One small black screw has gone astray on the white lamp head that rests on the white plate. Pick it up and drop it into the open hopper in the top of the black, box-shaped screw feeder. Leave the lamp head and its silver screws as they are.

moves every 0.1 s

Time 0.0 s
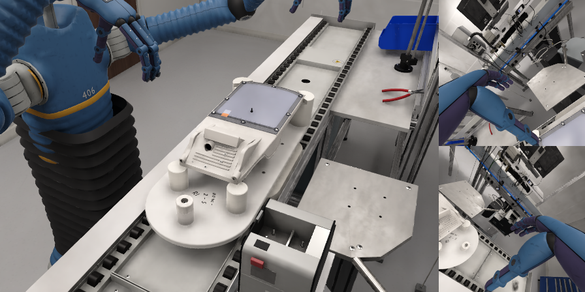C537 R454583424500600500589500454116t515473639i523611642m506611642r489611637e367612372 L569585519500600500411500546116t515527639i523389642m506389642r489389637e522608624

R499498502 L499498502
Ri499500500m500498500
Ri497500500m499475498r500488501
Ri495500500m499442479r499450491 L499499501
Ri494500500m500432453r500428464
Ri495500500m501453449r502438437
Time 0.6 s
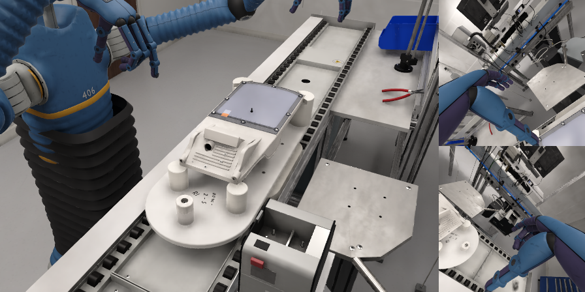C537 R454583424500600500589500454089t515473639i517611642m505544608r489547615e367612372 L569585519500600500411500546116t515527639i523389642m506389642r489389637e522608623

Rm502481462r502471445
hold
Rm500499492r501500491
Rt500501500m500500497
R502501505t500504502i500496500e500499500
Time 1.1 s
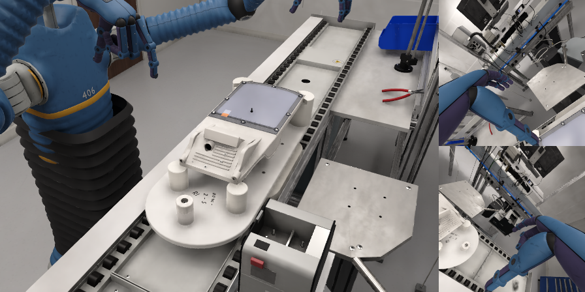C537 R454583424500600500589500454084t515473639i515611642m507534581r491532571e367612372 L569585519500600500411500546116t515527639i523389642m506389642r489389637e522608623

R507505511500499500500t500507503i500493500e497493501
R512509519500498500500t500510502i500490500e499488503
R517513525500497500500t500510501i500490500e501486504
R523516532500496501500t500508502i500489500e503479506
R526520536500496501500t500510500i500489500e506477508
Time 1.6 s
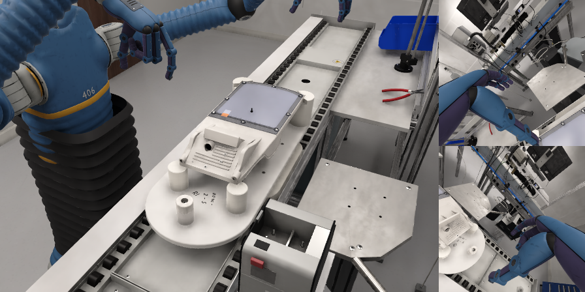C537 R464590436498600500591502459063t515487642i515595642m507534581r491532571e367604374 L569585519500600500411500546116t515527639i523389642m506389642r489389637e522608623

R527522538501496500500t500511500i500489500e518488508
R526523539501496500500t500511500i500489500e529499508
R527523538501496500500i500489500e535502510
R527524537501496501500i500489500e536503511
R527523538500496500500t500506499i500490500
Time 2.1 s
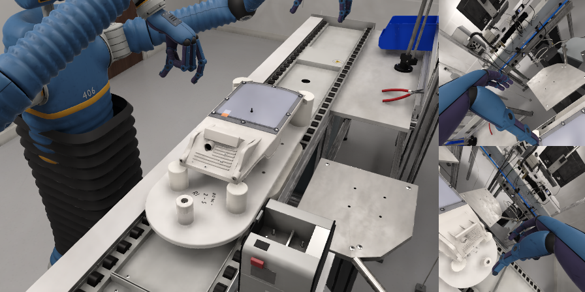C537 R479604456496600501594504465042t515499643i515577642m507534581r491532571e381600380 L570585519500600500411500546116t515527639i523389642m506389642r489389637e522608623

R526523539500496500500t500505500i500490500
R526524539501496501500t500507501i500489500
R526524537501496500500t500510501i500489500
R526524536501496500500t500512501i500489500
R526524536500496500500t499512501i500495500
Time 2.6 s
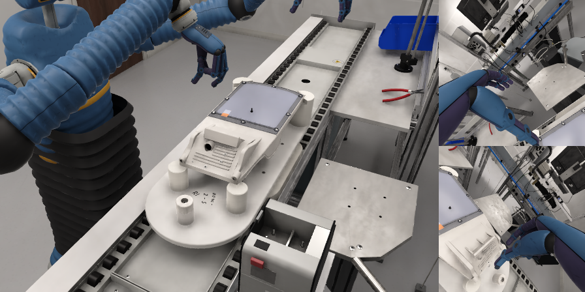C537 R494618477495600501596505473023t516510644i515561642m507536580r491532571e401603388 L570585519500600500411500546116t515527639i523389642m506389642r489389637e522608624

R525524536500496501500t499512501i500496500
R525524536501496501500t499512500
R525524535501496500500t499503500
R526525535500496500500t499508500i501490496m500498498r500500498
R525525535500496500500t498501500i500499500m500498500r500500499
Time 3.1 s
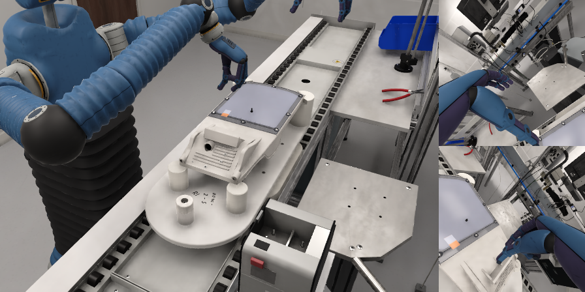C537 R509632497492600501598508480010t517520645i516554640m506536580r491532570e420607400 L570585519500600500411500546116t515527639i523389642m506389642r489389637e522608624

R525525535501496500500t498505500r500500501
R525525535501496500500t498504500i499505502r500500501
R525526535501496500500
R522525532501496500500
R519523527t499505500i500494498
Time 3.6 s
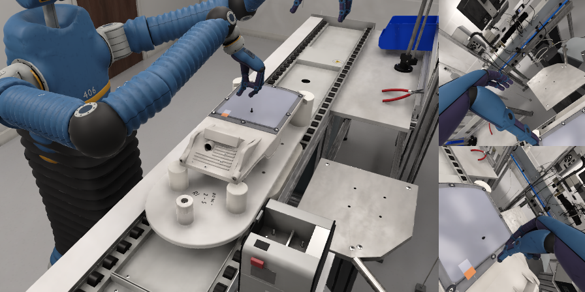C537 R523646515491600501599509487010t516522645i515558642m506536580r491532571e436613414 L570585519500600500411500546116t515527639i523389642m506389642r489389637e522608623

R515519522t500515500i502485494m500499497r500500496
R511515518t499502499i500501500m500499500r500499500
R508510513t499501500i500502501r500500501
R505507509t498495499i499510503
R502504505i499504501
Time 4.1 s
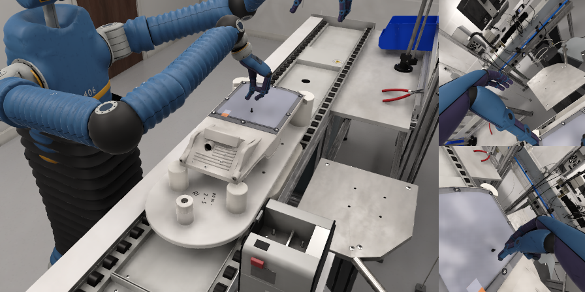C537 R529654523491600501599509487006t516525645i516556641m506536580r491531571e443617421 L570585519500600500411500546116t515527639i523389642m506389642r489389637e522608623

hold
hold
hold
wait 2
R498496499
R497496499
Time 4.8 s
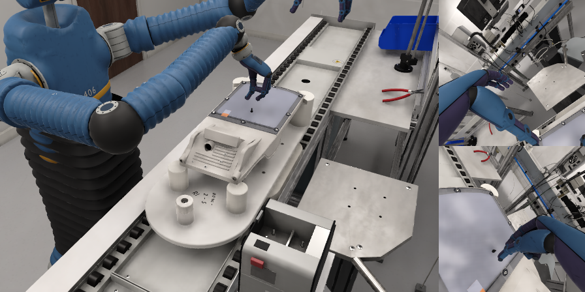C537 R529654523491600501599509487007t516524644i515557642m506536580r491532571e444617422 L570585519500600500411500546116t515527639i523389642m506389642r489389637e522608623

hold
R498498499
hold
Rt499501500
R499503501t499502500i500499500
R499509502m500499499r500500499
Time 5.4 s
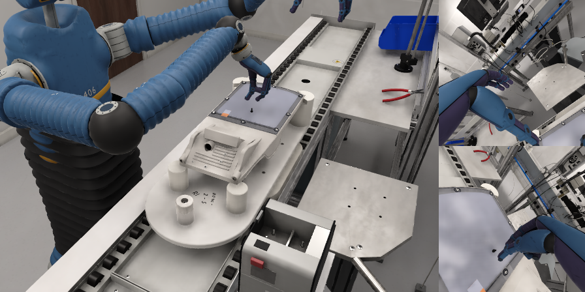C537 R529655524491600501599509487007t516524644i515557642m506536580r491532571e444617422 L570585519500600500411500546116t515527639i523389642m506389642r489389637e522608623

R498514502m500499501r500499500
R498517502m500499500r500500499
R499516501m500499499r500500499
R499513500r500501498
R498509500m501499498
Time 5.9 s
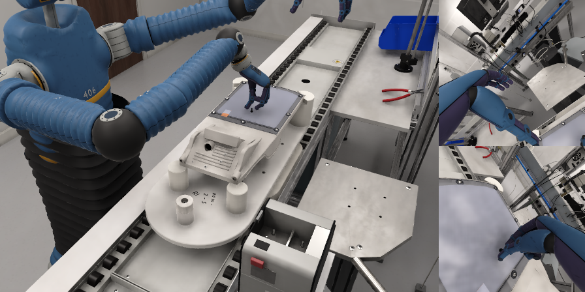C537 R529664524491600501599509487006t516525645i515557642m506535579r491532569e444622421 L570585519500600500411500546116t515527639i523389642m506389642r489389637e522608623

R498506500
R498503500m500499501r500500502
Ri500499500r500500501
Rm500499500
Rt498500500i499500500m500499501r500500501
Rt498504499i499497500
Ri500496500
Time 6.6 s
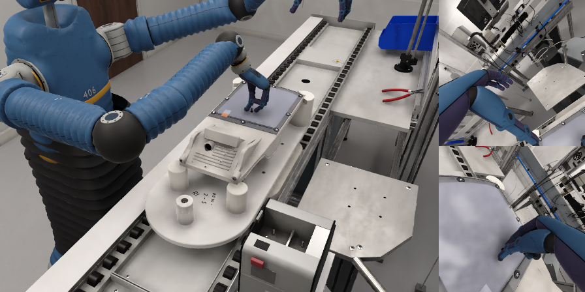C537 R529666524491600501599509487005t516525644i515556642m506535580r491532570e444623421 L570585519500600500411500546116t515527639i523389642m506389642r489389637e522608623

Rt498505499i500495500
Rt499505500i500495500
Rt499505499i500495500
Ri500495500
Rt499500500i500499500
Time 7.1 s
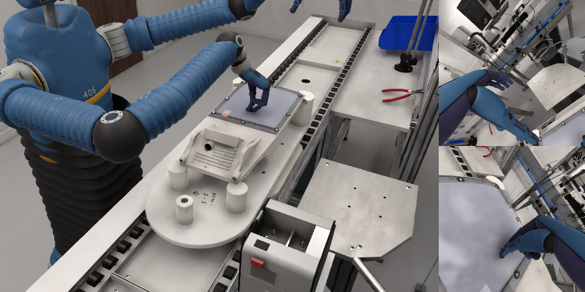C537 R529666524491600501599509487000t516531644i515550643m506535580r491532571e444623421 L570585519500600500411500546116t515527639i523389642m506389642r489389637e522608623

Rt499500500i501498499m500499499r500500499
Rr500500498
R499498499t499503500i500498499m500499498
R499496499r500500498
R498492500
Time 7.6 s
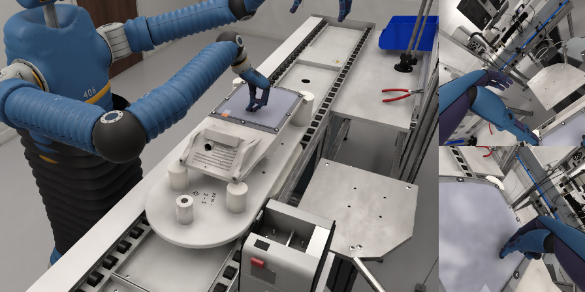C537 R529665524491600501599509487000t516530644i515549642m506535579r491532569e444623421 L570585519500600500411500546116t515527639i523389642m506389642r489389637e522608623

R498486500
R498481500
R498477500m501499498
R498475500
R498482500
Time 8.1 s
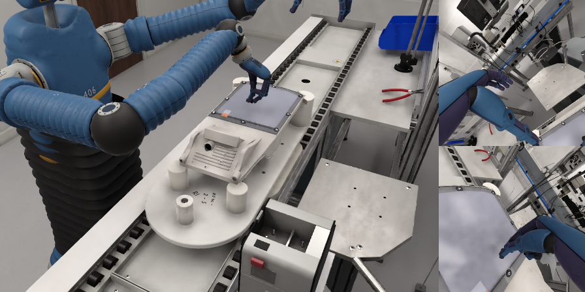C537 R529656525492600501599509487000t516530644i515549642m507535579r491532568e444617422 L570585519500600500411500546116t515527639i523389642m506389642r489389637e522608623

hold
hold
R499498499
R499497499
R499490495
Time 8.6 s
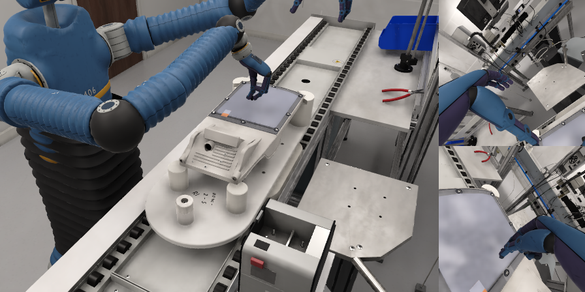C537 R529654525491600501599509487000t516530644i515549642m507535579r491532568e444617422 L570585519500600500411500546116t515527639i523389642m506389642r489389637e522608623

R498482489500501500500
R498474480500502500500
R498470472500503500500
R499469463500503500500
R499470455500503500500
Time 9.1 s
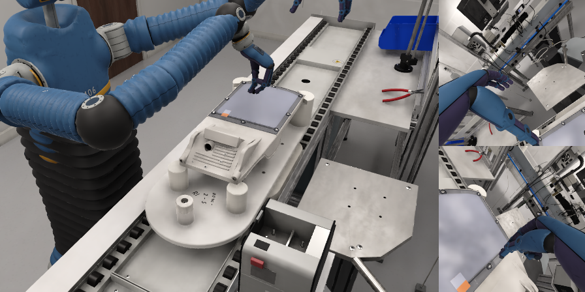C537 R529641512492600502598509484000t516530644i515549642m507535579r491532568e438611416 L570585519500600500411500546116t515527639i523389642m506389642r489389637e522608623

R499473451500504500500
R499475450500504500500
R499478449500503500500
R499481448499503500500
R499484447499504500500
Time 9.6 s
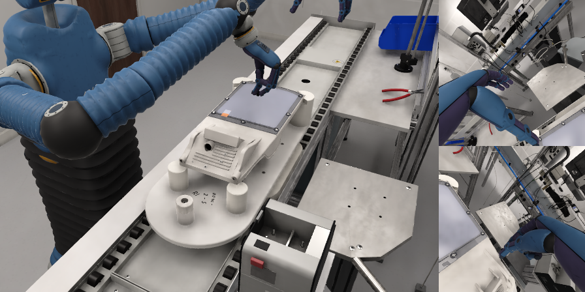C537 R529629485492600502597509477000t516530644i515549642m507535579r491532568e426608404 L570585519500600500411500546116t515527639i523389642m506389642r489389637e522608623

R499484446500504500500
R499486446500504500500
R499487446500504500500
R499488445500503500500
R499489445499503500500
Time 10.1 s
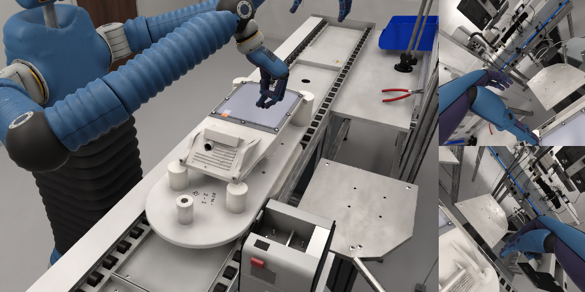C537 R530623455491600503595509470000t516530644i515549642m507535579r491532568e414608395 L570585519500600500411500546116t515527639i523389642m506389642r489389637e522608624

R499491445499504500500
R499491445500504499500
R499493445500504499500
R499495446499503500500
R498497445499503500500
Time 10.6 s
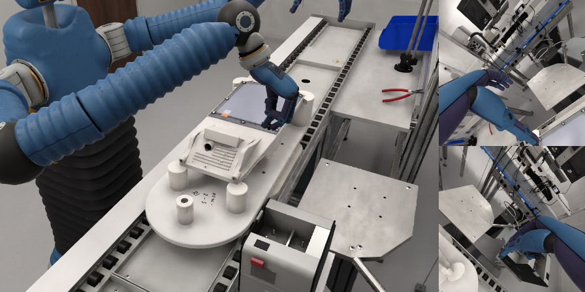C537 R530619425492600503593509464000t516530644i515549642m507535579r491532568e405609388 L569585519500600500411500546116t515527639i523389642m506389642r489389637e522608624

R498498444500504500500
R498500444500504500500
R499501445500504499500
R499503445499504499500
R500506447499503500500
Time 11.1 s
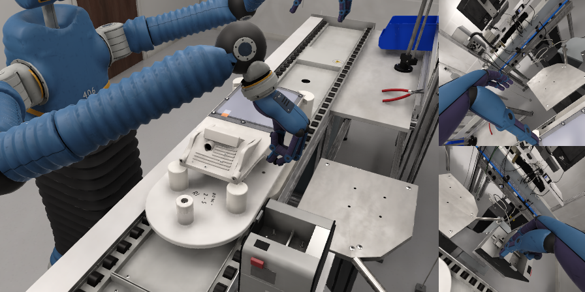C537 R530621395492600504590509457000t516530644i515549642m507535579r491532568e399612384 L569585519500600500411500546116t515527639i523389642m506389642r489389637e522608624

R500509451499502500500
R499511456
R498511464
R499511472
R499511482
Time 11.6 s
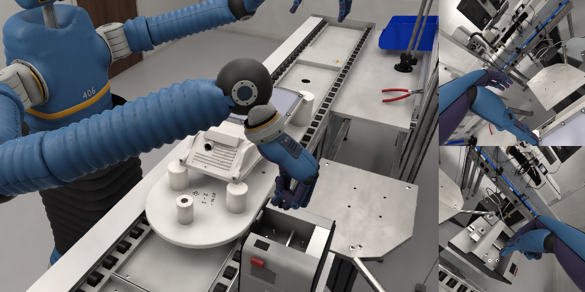C537 R530627372492600504589509456000t516530644i515549642m507535579r491532568e397615382 L569585519500600500411500546116t515527639i523389642m506389642r489389637e522608624

R499509490
R499504496
R499499500500501500500
hold
hold
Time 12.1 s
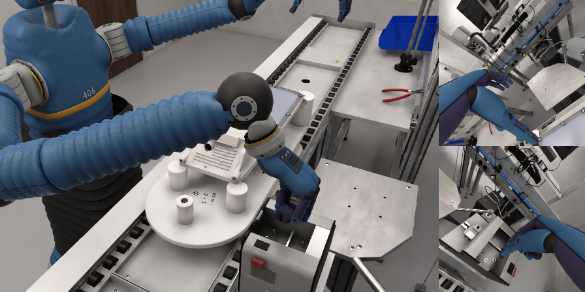C537 R530630369492600504589509455000t516530644i515549642m507535579r491532568e396617382 L569585519500600500411500546116t515527639i523389642m506389642r489389637e522608624

R499498501
hold
hold
R500498503
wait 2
R499498501
hold
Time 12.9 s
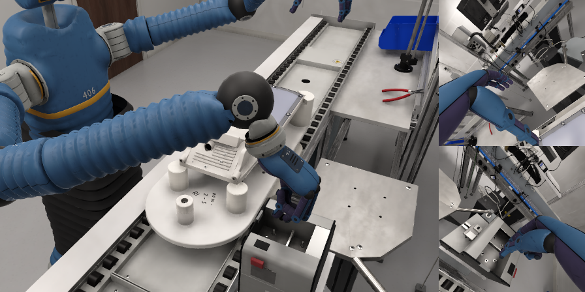C537 R530630369492600504589509455000t516530644i515549642m507535579r491532568e396617382 L569585519500600500411500546116t515527639i523389642m506389642r489389637e522608624

R499502501
R499513501
R499521500
R499521500
R499514500t499502500i500499500m500499499
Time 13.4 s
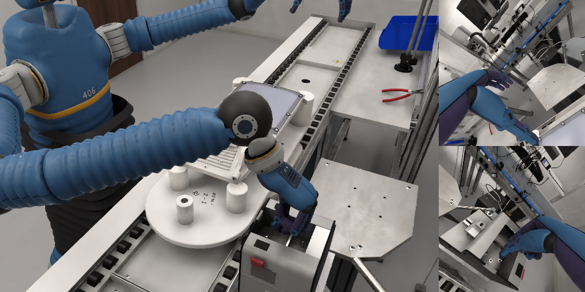C537 R530639369492600504589509455000t516530644i515549642m507535579r491532568e395621380 L569585519500600500411500546116t515527639i523389642m506389642r489389637e522608624

Rt500501500i500499500m500500499
Rt500499500i500501500m500500499
R499498502m500500499
Rt499498500i500502500m500499500
Ri500502500
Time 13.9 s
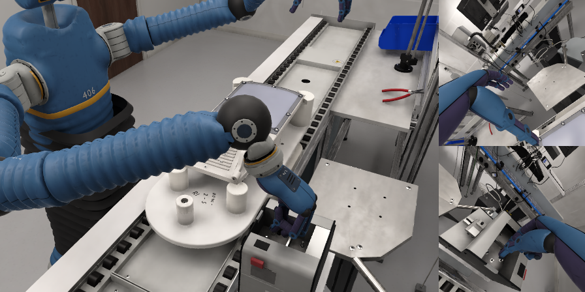C537 R530640369492600504589509455000t517528644i515550642m506535579r491532568e395622380 L569585519500600500411500546116t515527639i523389642m506389642r489389637e522608624

Rt499495500i500505500
Rt499494500i500508500m500499500r500500501
Rt498496500m500500501r500500502
Rt498499500m500500501
hold
Rr500500501
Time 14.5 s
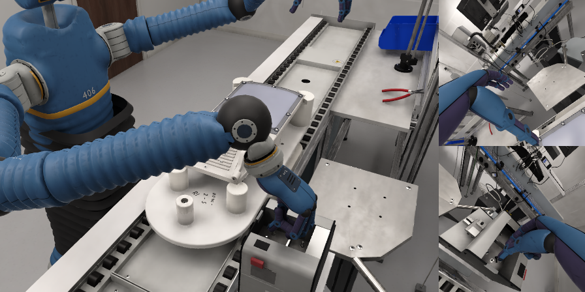C537 R530640369492600504589509455007t516524644i515558642m506535580r491532570e395622380 L569585519500600500411500546116t515527639i523389642m506389642r489389637e522608624

R499495501
R499487501
R498478502
R497469502
R495463503t499497500i500503500
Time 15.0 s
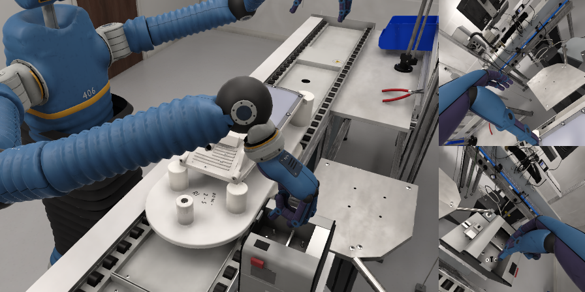C537 R529630369492600504589509455007t516524644i515558642m506535580r491532570e396618381 L569585519500600500411500546116t515527639i523389642m506389642r489389637e522608624

R493458505t499494500i500506500
R491458505t498491500i499509500
R490462506t498489500i499510500
R489468507i500507500
R490476506
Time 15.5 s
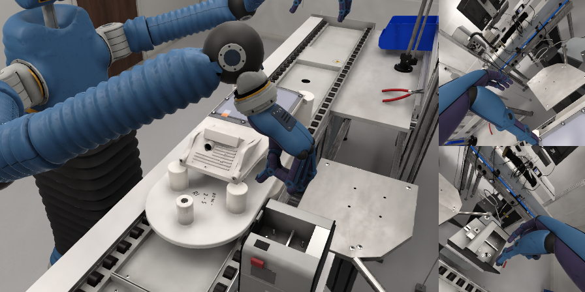C537 R525611372492600504589509455023t516514645i515571642m506534581r491532570e396609383 L569585519500600500411500546116t515527639i523389642m506389642r489389637e522608624

R492484504
R495492503
hold
hold
hold
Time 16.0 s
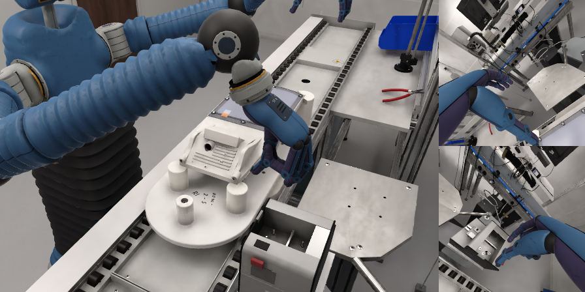C537 R523609373492600504589509455025t516513645i515571643m506534581r491532570e395607383 L569585519500600500411500546116t515527639i523389642m506389642r489389637e522608624

hold
R499498501
hold
hold
